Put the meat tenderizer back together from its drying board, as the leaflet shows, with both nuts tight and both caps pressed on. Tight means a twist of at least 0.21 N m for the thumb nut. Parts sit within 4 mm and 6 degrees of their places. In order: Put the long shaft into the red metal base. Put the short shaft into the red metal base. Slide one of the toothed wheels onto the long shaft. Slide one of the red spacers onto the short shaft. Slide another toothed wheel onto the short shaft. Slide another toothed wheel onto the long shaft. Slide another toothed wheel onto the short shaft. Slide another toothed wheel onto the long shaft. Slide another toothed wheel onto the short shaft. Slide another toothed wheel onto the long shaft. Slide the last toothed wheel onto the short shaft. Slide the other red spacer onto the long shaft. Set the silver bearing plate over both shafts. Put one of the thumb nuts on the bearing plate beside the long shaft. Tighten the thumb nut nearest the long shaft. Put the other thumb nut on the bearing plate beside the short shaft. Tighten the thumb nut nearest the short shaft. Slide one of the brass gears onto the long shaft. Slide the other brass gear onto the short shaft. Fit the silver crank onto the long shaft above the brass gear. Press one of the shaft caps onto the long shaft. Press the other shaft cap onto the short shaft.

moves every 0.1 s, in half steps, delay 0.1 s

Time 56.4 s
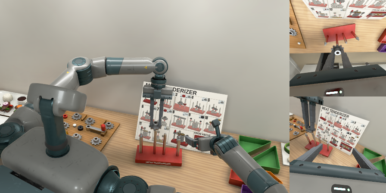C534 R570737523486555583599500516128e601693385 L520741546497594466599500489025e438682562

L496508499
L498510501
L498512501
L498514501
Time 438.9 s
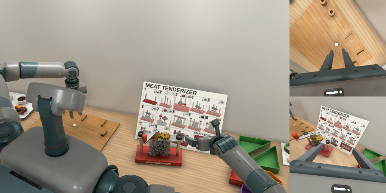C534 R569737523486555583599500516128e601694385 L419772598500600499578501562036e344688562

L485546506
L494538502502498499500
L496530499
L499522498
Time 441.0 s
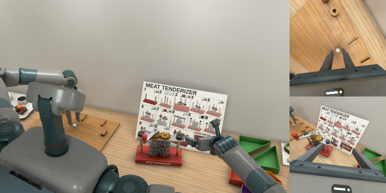C534 R570737523486555583599500516128e601694385 L416783599500600500576500565036e343693562

L500518500
L500522500
L500524500
L499522498
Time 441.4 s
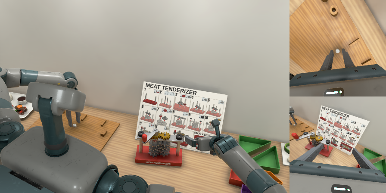C534 R570737523486555583599500516128e601694385 L416786600500600500576500565036e343694562

L499518498
L499512498
hold
hold
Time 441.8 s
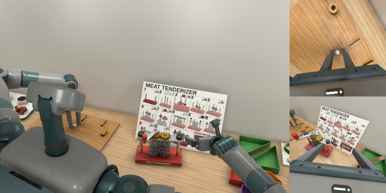C534 R570737523486555583599500516128e601694385 L416789600500600500576500565036e344696562

hold
hold
L499498498500500500464
hold
hold
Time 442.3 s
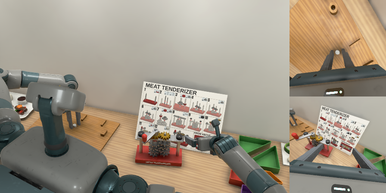C534 R570737523486555583599500516128e601694385 L416790600500600500576500565021e344696562

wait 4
L499494498
L501488498
L501478498
L501466498
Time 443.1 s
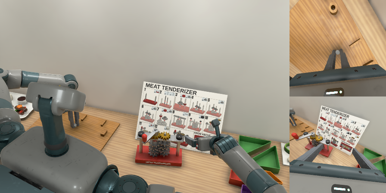C534 R570737523486555583599500516128e601694385 L416789600500600500576500565018e344696562

L501454498
L503442495
L510432491
L523426486
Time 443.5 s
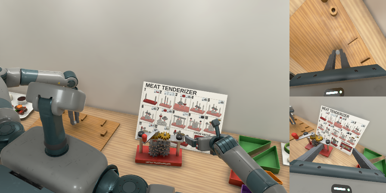C534 R569737523486555583599500516128e601694385 L417783600500600500576500565018e343694562

L536424480e523464510
Re501500504 L552426471
L567428463
L581434454e558466522
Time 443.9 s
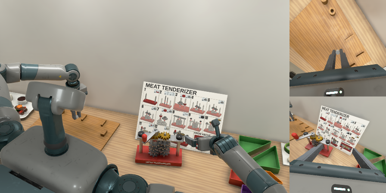C534 R569737523486555583599500516128e601694385 L422772597500600501576499565018e345689563

L590438451
L598442447
L600444446
L599444445
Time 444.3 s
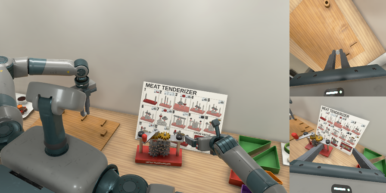C534 R570737523486555583599500516128e601694385 L435762590500600501576500565018e354684566

L599442443e588462518
L601444444
L603442445
L603442445
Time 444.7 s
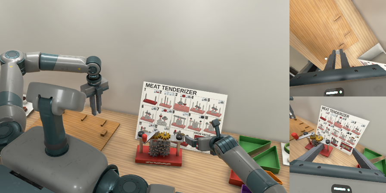C534 R570737523486555583599500516128e601695385 L451754582500600501576500565018e367678569

L601442444
L601442446
L602444448e605460499
L600448448
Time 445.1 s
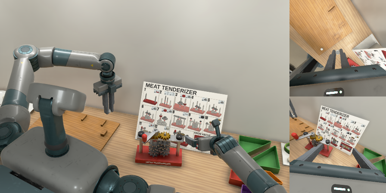C534 R570737523486555583599500516128e601695385 L467745574500600500576500565018e382672570

L598456447
L596466449
L596474449
L597482451
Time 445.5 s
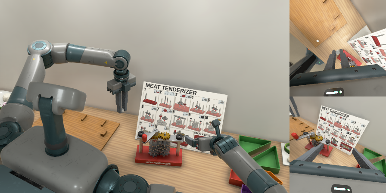C534 R570737523486555583599500516128e601694385 L483738566499600500576500565018e398667569

L597488451
L598492449e605492474
L598496447
L592498449
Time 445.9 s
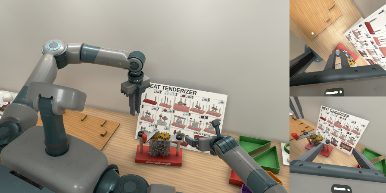C534 R570737523486555583599500516128e601694385 L499735558499600500576500565018e414665567

L585500453
L574506460
L565512466
L551520474
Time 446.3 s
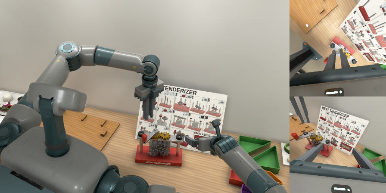C534 R570737523486555583599500516128e601695385 L513736551499600500576500565018e429665562

L538526479
L523532486
L510534491
L501532496
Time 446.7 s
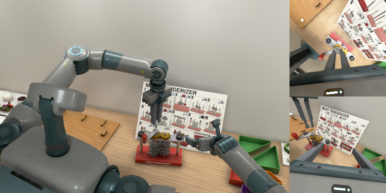C534 R570737523486555583599500516128e601695385 L521739547500600500576500565018e436667560

L498528499
L496520499
L498514499
L498508499
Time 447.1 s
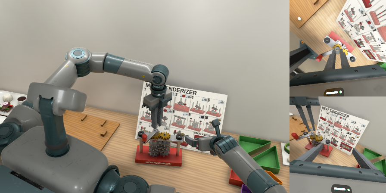C534 R570737523486555583599500516128e601695385 L521744547500600500576500565018e437670560

hold
hold
hold
hold
hold
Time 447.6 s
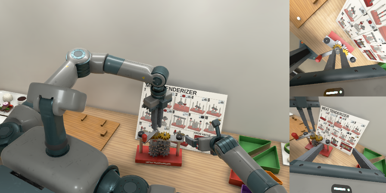C534 R570737523486555583599500516128e601695385 L522746547500600500576500565018e437671560

hold
L494498500
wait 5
L498496499
hold
L497498497
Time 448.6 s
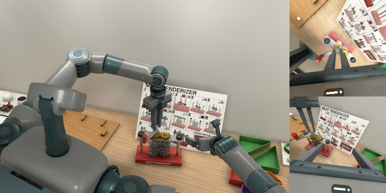C534 R570737523486555583599500516128e601695385 L521746547500600500576500565018e437671560

hold
L495502497
L495502497
L497504497
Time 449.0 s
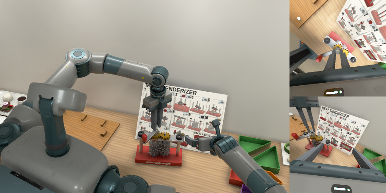C534 R570737523486555583599500516128e601695385 L521746547500600500576500565018e437671560

hold
L498502499
hold
hold
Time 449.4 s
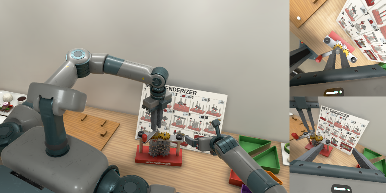C534 R570737523486555583599500516128e601695385 L521746546500600500576500565018e437671560

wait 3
L498500499
hold
L498502499
L498504499
L496506499
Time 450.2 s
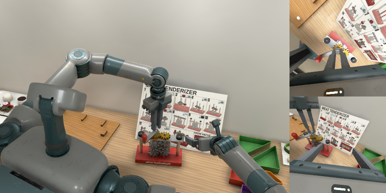C534 R570737523486555583599500516128e601695385 L521747546500600500576500565018e437671560

L496508499
L496508499
hold
L498506499
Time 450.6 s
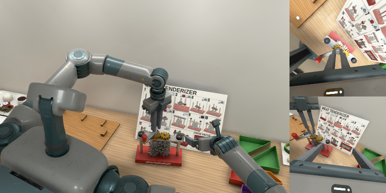C534 R570737523486555583599500516128e601695385 L521748546500600500576500565018e437672561

hold
hold
L496498499
L496498499
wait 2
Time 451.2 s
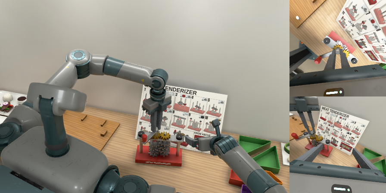C534 R570737523486555583599500516128e601695385 L521749546500600500576500565018e437672561

L498500499
hold
L498504499
L498506499
L498508499
L498512499
L496514499
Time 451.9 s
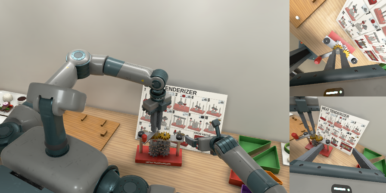C534 R570737523486555583599500516128e601694385 L521749546500600501576499565018e437673561

L496516499
L496518499
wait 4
L496520499
L496522499
hold
L498526499
L498528499
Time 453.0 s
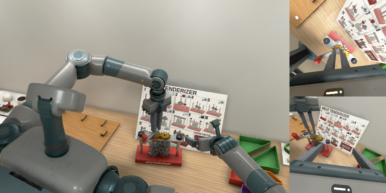C534 R570737523486555583599500516128e601695385 L521749546500600501576499565018e437673561

L496530499
hold
L494532500
Le504512501
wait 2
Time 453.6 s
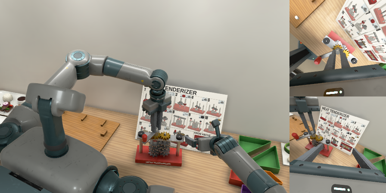C534 R570737523486555583599500516128e601695385 L521749546501600501576499565018e437673561

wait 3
L494526500
L494522500
L496520499
L496516499
L496512499
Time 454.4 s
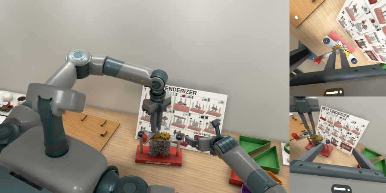C534 R570737523486555583599500516128e601695385 L521749546501600501576499565018e437672561

L496508499
L496504499
L496502499
L496498499
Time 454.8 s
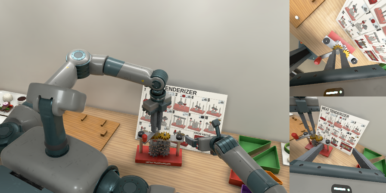C534 R570737523486555583599500516128e601695385 L521749546500600501576499565018e437672561

hold
L496496499
hold
hold
L496496499
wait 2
L496496499
L496494499
hold
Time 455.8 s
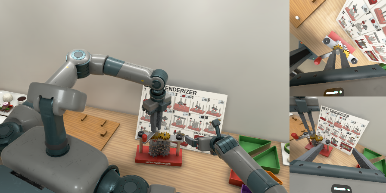C534 R570737523486555583599500516128e601694385 L521749546500600500576500565018e437672561

L498492499
hold
hold
hold
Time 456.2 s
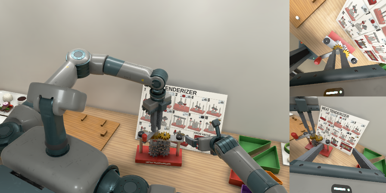C534 R570737523486555583599500516128e601694385 L521749546500600500576500565018e437672561

L496496499
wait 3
L498500499
L498502499
L498506499
L498506499
L495508497
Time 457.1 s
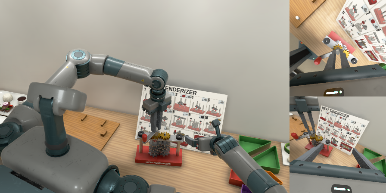C534 R570737523486555583599500516128e601694385 L521749546500600500576500565018e437672561

L495508497
L495510497
L497512497
L497514497
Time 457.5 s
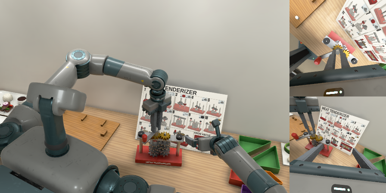C534 R570737523486555583599500516128e601694385 L521749546500600501576499565018e437672561

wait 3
L495512497
L495508497
L495506497
L497502497
hold
hold
L497502497500500500516
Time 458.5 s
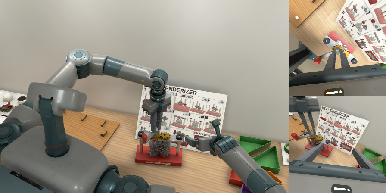C534 R570737523486555583599500516128e601695385 L521749546500600501576499565018e437672561

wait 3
L496498499
hold
hold
L496494499
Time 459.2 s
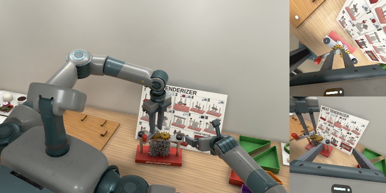C534 R570737523486555583599500516128e601694385 L521750546500600501576500565034e437672561

L496488501
L496476499
L492468500
L481462499
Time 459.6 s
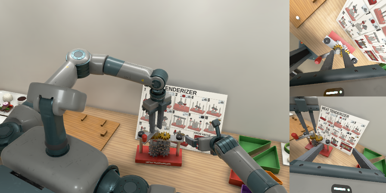C534 R570737523486555583599500516128e601694385 L521748546500600501576500565034e437672561

L469460500
L451464501
L432468502
L412478503
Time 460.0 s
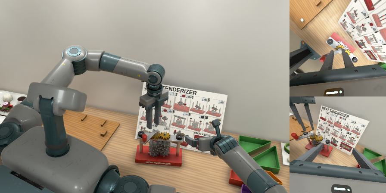C534 R570737523486555583599500516128e601694385 L516742546500600501576499565034e433668561

L394490506
L382504507e398496529
L375516506
L375526504499500502500
